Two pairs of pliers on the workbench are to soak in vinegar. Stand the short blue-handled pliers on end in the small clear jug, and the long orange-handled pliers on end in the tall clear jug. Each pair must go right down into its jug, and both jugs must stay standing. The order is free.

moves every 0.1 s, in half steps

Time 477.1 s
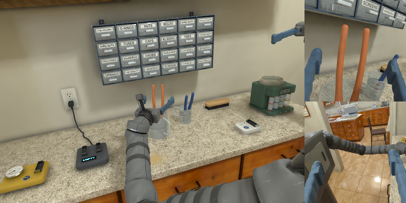C523 R614526416423514438438503578124e683594432 L499589465533492594594499466124e489605321

L476506438
L470506418
L462510398
L454508386
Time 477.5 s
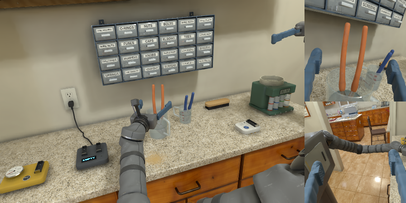C523 R614526416423513438438503578124e683594432 L494590453533493594594499467124e486606310

L444512383
L434516388
L433516400
L437516414
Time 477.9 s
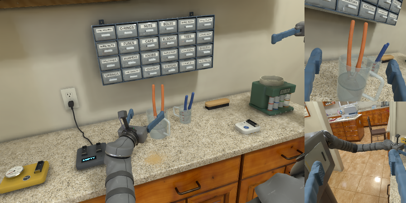C523 R614526416423513438438503578124e683594432 L485592434533493594594499467124e485607292

L450512432
L463508451
L479504472500500500500
L489502488
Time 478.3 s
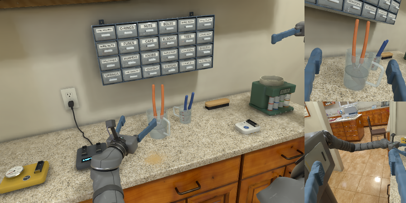C523 R614526416423514438438503578124e683594432 L477594424533493594594499467124e485606285

hold
hold
hold
hold
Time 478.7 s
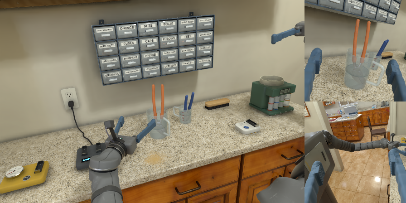C523 R614526416423514438438503578124e683594432 L477594424533493594594499467124e485606285

hold
hold
hold
hold
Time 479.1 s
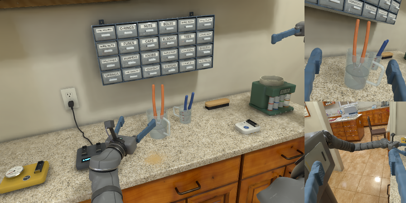C523 R614526416423514438438503578124e683594432 L477594424533493594594499467124e485606285

hold
hold
hold
hold
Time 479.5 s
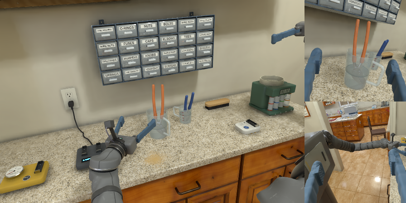C523 R614526416423514438438503578124e683594432 L477594424533493594594499467124e485606285

hold
hold
hold
hold
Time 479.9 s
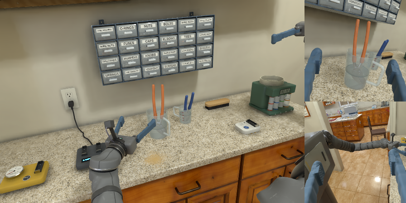C523 R614526416423514438438503578124e683594432 L477594424533493594594499467124e485606285

done
